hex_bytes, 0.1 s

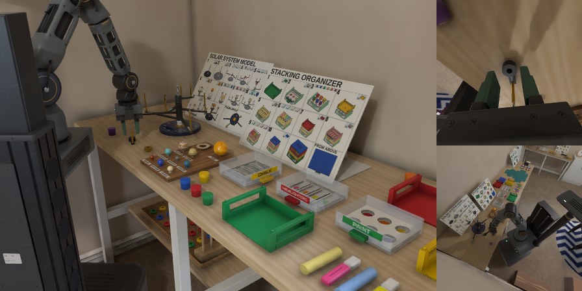R -341 483 1392, 0 100 0, 96 0 26, 36. Base. Camera 1285, -1 37 93, 100 2 0

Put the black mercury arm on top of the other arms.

8018018288008008009EA800800800
